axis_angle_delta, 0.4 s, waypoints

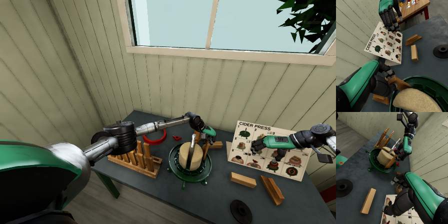R 563 -266 272, 0 0 -100, 13 99 0, 65, tips 15 6 124, 21 87 126, 4 87 126, -13 87 122, -27 89 109. L 571 -3 229, 0 -2 -100, -55 84 -2, 9, tips 14 -35 124, 23 -59 125, 6 -59 125, -10 -43 56, -22 -42 51. Base. Camera 82 34 771, 75 32 -58, 39 -92 0

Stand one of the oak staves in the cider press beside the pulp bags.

right position: 0.0 0.0 0.0; gripper: 6.5; thumb: 0.0 0.0 0.0; middle: 0.0 0.0 0.0; ring: 0.0 0.1 0.0; little: 0.0 0.0 0.0
left position: 0.0 0.0 -0.1; rotation: 0.62 0.77 -0.12 0.1; gripper: 1.7; thumb: 0.0 0.4 0.0; index: 0.0 -0.4 0.0; middle: 0.0 -0.5 0.0; ring: 0.0 0.0 0.0; little: 0.0 0.0 0.0
base: 0.0 0.0 0.0
